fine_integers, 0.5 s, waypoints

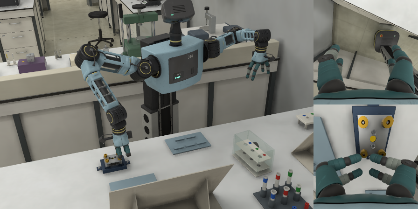R 258 -480 54, 1 3 -100, -95 33 0, 14, tips 19 -15 109, 19 15 109, -19 15 109, -19 -15 109. L 279 402 211, 0 0 -100, 0 -100 0, 112, tips 19 66 131, 19 -66 131, -19 -66 131, -19 66 131. Base. Camera 1361 -1053 988, -72 50 -48, 59 81 -4
25782,-48045,5443,-18080,25353,331,1441,1858,-1536,10887,1857,1525,10897,-1857,1457,10873,-1857,-1473,10873,27870,40210,21110,-31406,-2,27,11170,1859,6611,13104,1857,-6612,13102,-1857,-6612,13102,-1857,6612,13102,0,0,0

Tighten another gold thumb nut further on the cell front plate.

25908,-48041,4785,-19106,24561,293,1421,1857,-1530,10892,1857,1506,10890,-1857,1483,10889,-1857,-1496,10884,27863,40227,21101,-31404,-1,39,11170,1859,6611,13104,1857,-6612,13102,-1857,-6612,13102,-1857,6615,13100,-11,-3,0
